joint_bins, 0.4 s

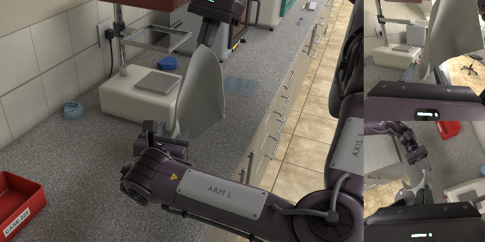R joints 119 6 -85 91 -71 22 -68, 419 166 325, 11 40 -91, 97 -26 0, 2. L joints 0 70 -10 97 -49 58 -149, 447 245 152, 17 -98 -10, -99 -17 0, 50. Torso joints 794. Camera 144 852 647, 35 -74 -57, -90 -43 2

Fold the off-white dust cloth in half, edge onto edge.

128 128 128 128 128 128 128 0 129 128 127 128 128 127 128 0 128
